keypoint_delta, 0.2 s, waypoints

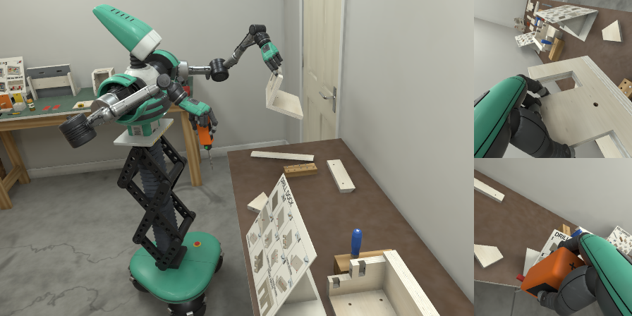R -160 564 1260, 8 100 -3, 97 -9 -22, 36, tips 15 19 124, 24 70 125, 5 69 126, -10 43 56, -22 42 51. L 145 514 1735, 50 86 -4, 8 0 100, 55, tips 17 1 125, 15 -94 125, 6 -45 63, -10 -43 56, -22 -42 51. Base. Camera 971, -4 48 88, 100 8 0

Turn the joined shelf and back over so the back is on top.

R500521500514498496485501503t503537488i498482495m500482493r500499501l500500500 L500520500498501485500501515t499462497i503539496m500500500r500500500l501500500 B500500500
